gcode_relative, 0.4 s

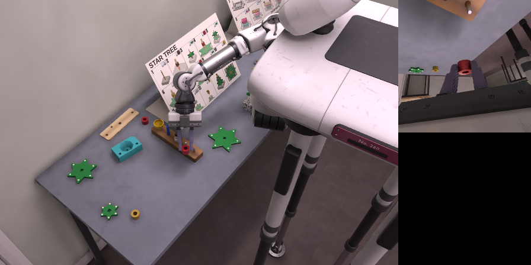R 487 92 921, -34 51 -79, -82 -57 -1, 25. Base. Camera -4 722 1948, 36 -53 -77, -83 -56 -1

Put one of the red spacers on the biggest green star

G91 G1 X3.9 Y-88.0 Z26.7 A0.3 B0.0 C-3.3 S0.5
